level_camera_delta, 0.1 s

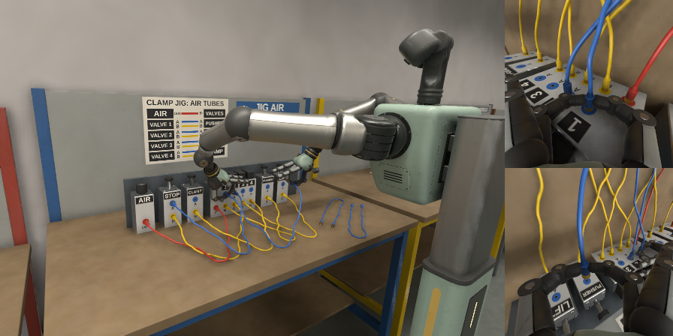R 179 373 1221, -51 86 -2, -74 -45 -50, 6, tips 0 -18 128, 23 102 130, 0 5 132, -23 103 129. L -88 432 1194, 39 81 44, -69 57 -44, 6, tips 0 14 127, 23 -101 130, 0 -10 129, -23 -102 130. Base. Camera 527, 1 25 97, 100 -4 0

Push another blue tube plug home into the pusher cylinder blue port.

R489510511497500501494t500519488i500500500m500470473r500501499 L497498507499499500494t500491495i500499499m500514490r500499499 B500500500
